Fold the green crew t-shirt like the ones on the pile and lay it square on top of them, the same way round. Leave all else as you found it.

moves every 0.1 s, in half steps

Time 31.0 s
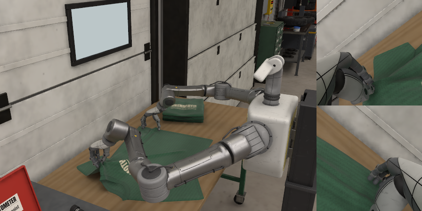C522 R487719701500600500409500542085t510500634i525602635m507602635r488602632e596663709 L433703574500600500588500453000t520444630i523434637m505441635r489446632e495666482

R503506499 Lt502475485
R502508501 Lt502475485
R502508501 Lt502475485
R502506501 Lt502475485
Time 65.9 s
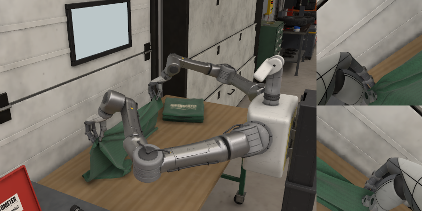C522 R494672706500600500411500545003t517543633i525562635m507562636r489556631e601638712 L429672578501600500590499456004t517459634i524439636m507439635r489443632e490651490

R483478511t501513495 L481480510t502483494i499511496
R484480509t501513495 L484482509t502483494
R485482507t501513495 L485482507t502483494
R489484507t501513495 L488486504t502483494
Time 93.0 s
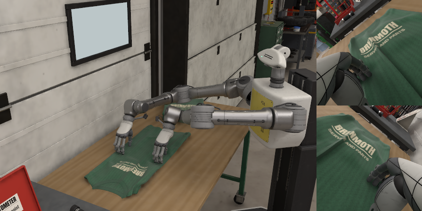C522 R454722644500600500456500410075t511506634i525596636m507597635r489597631e537670715 L501722620500600499545500590073t511494634i525405635m507405635r489405631e547642567

Rt500499499 Lt500492500i500505500m500503500r500505500
Lt500492500i500505500m500504500r500505500
Lt500494500i500504500m500505500r500505500
R503498497 Lt500497500r500505500
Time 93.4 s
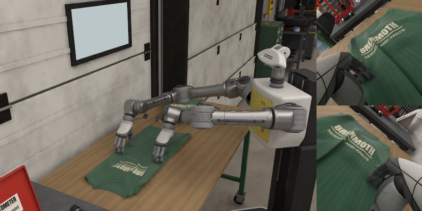C522 R454722644500600500456500410075t511505633i525596636m507597635r489597631e537670715 L501722620500600500545500590061t512487634i525411635m507409635r489412631e547642567

R503500497 L503502499i500503500m500504500r500504500
R503502499t500500501 Lr500504500
R503504499 Lm500503500
L503502499r500502500
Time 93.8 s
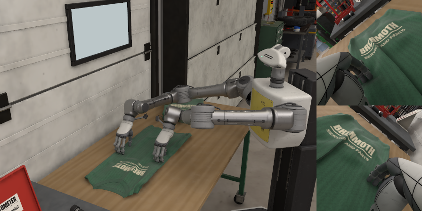C522 R454722644500600500456500410075t511505634i525596636m507596635r489597631e537670715 L501722620500600500545500590058t512486634i525413636m507411635r489416631e547642567

L503504499m500503500r500502500
hold
R503504499t500502500i500499500m500499500r500498500
Rt500507500i500496500m500497500r500495500 Lt500500499m500501500r500499500
Rt500514500i499493500m500496500r500495500 Lt500502500i500498500m500498500r500495500
Rt501518499i499490500m500494500r500496500 Lt499504500i500495500m500495500r500489500
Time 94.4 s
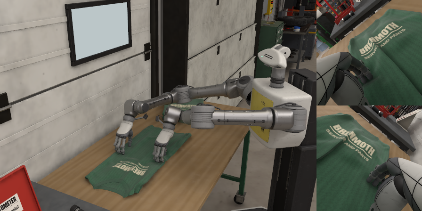C522 R454722644500600500456500410069t512509634i525594636m507595635r489593631e537670715 L501722620500600500545500590058t512487634i525413635m507412635r489417631e547643567

Rt501516499i499490500m500493500r500496500 Lt499505500i500493500m500494500r500489500
R503506499t500509499m500493500r500493500 Lt499505500m500494501r500492500
Rt500504500i500493500m500493500r500491500 Lt499505500i500495500m500495501
Rt499500500m500494500r500491500
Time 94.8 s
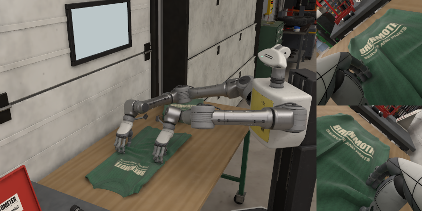C522 R454722643500600500456500410050t514522634i524587636m506588635r489587631e537670715 L501722620500600500545500590067t512491634i525407635m507407635r489406632e547643567

R504504501t499500500m500495500r500493500 L501504498i500497500
Rt499499500r500497500 Lt500498500i500502500m500502500r500502500
Rt499495500i501502500m500502500r500503500 Lt500494500i500503500r500505500
R503504499t498491500i501506500m500506500r500510500 Lt501487499i500507500m500504500
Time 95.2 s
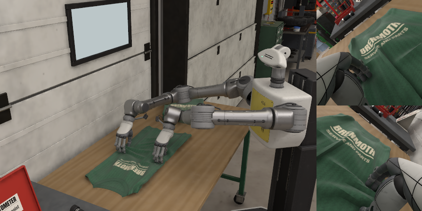C522 R454722644500600500456500410046t514521634i524583636m506584635r489580631e537670715 L501722620500600499545501590069t512492634i525407635m507407635r489408632e547643567

Rt498490500i501508500m500507500r500511500 Lt501481499i499509500m500505500r500504500
Rt498491500m500507500r500508500 Lt501483498i499510499m500506499r500504500
Rt499492500i500506500m500505501 Lt500490499m500507500r500506500
Rt499494500i500505500m500504501 Lt500496500i500505500m500506500r500508500
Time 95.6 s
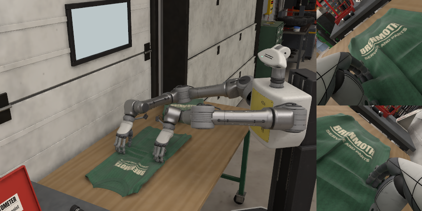C522 R454722644500600500456500410063t512511634i525590636m507591635r489591631e537670715 L501722620500600499545501590045t514475633i524416635m507413634r489414632e547643567

Lt499500500m500505500r500507500
Rt500503500i500498500m500498500r500498500 Lt499501500m500503500
Rt501508500m500498500r500495500 Lt499505500i500499500m500499500r500498500
Rt501515500i500493500m500497500 Lt498509501i500495500m500496501r500493500
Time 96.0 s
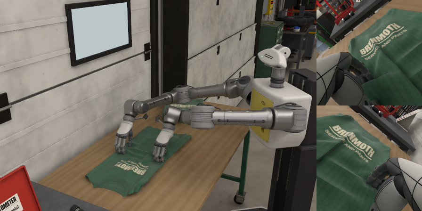C522 R454722644500600500456500410064t512511634i525591636m506591635r489589631e537670715 L501722620500600499544501590043t514477633i524418635m507417635r489420632e547643567

Rt501520498i499490499m500495499 Lt498510501i501494500m500495501r500491500
Rt501516498i499490499m500494499r500497500 Lt498509501i501494500m500495501
R503506499t500509499m500494500r500495500 Lt499508500i501495500
Rt499502500i500495500m500495501r500493500 Lt499507500m500496501
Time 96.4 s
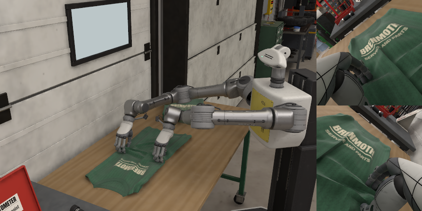C522 R454722643500600500456500410040t515528633i524583635m506585634r489584631e537670715 L501722620500600500545501590057t513485634i525412635m507413635r489411632e547643567

Rt499498501i500497500r500494500
Rt499498500 Lt500499500i500499500m500499500r500503500
Rt499494500i500501500m500501500r500501500 Lt501491500i499504500m500502500r500506500
Rt498490501i501503501m500503501r500506500 Lt501485499i499507500m500504500
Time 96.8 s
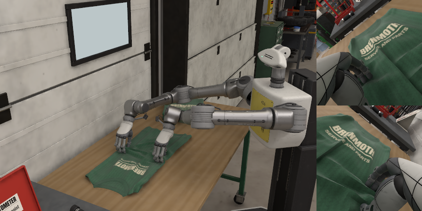C522 R454722643500600500456499410038t515527633i524581635m506582635r489579631e537670715 L501722620500600499545501590060t512488634i525411635m507412635r489412632e547643567

Rt498489501i501504500r500507500 Lt501480497i499510499m500505499
Rt498491501i501505501m500503501 Lt501484497i500509499m500506499r500503500
Rt499493500m500503500 Lt500492499m500505500r500505500
R502504501t499494500i500504500m500503500 L503504499t499500501i500503500r500506500
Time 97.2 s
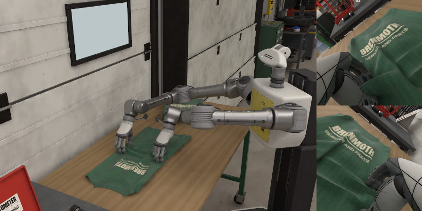C522 R454722643500600500456500410051t513517634i525584636m506585635r489586631e537670715 L501722620500600499545501590034t515470632i525420634m507418634r489419632e547643567

Rm500503500 Lt499503502m500502501r500505500
R503504499i500503500 Lt499503501m500502501r500504500
Rt500498501 Lt499503501
R503504499t500503501i500498501m500498501r500498500
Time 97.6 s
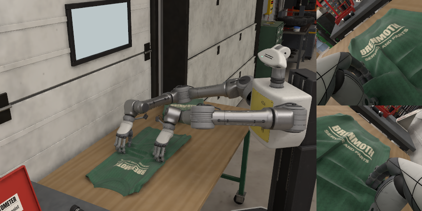C522 R454722644500600500456500410056t513514634i525586635m507586635r489586631e537670715 L501722620500600499544501590034t515471633i524421635m507420635r489425632e547643567

Rt500506500i500497500m500499500r500495500 Lt499506501i500499501m500500501r500497500
Rt501513499i500494500m500497500 Lt498509501i500497501m500498500r500493500
Rt501520497i499490499m500495499r500496500 Lt498510501i500496501m500497500r500492500
Rt501517497i499490498m500494499r500497500 L503504499t499509500i500496500
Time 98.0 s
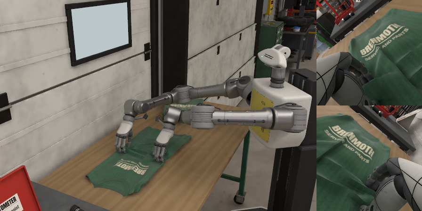C522 R454722644500600500456500410037t515528633i524580635m506582635r489581631e537670715 L501722620500600499545501590042t514477634i524419636m507418635r489418632e547643567

Rt500509498i500492499m500494500r500495500 L503504499t499508500i501496500
Rt499501500r500494500 Lm500498501
Rt499497501i500498501 Lt499505500i501497500
Rt499497501i500499500 Lt500498500i500502500m500502500r500503500
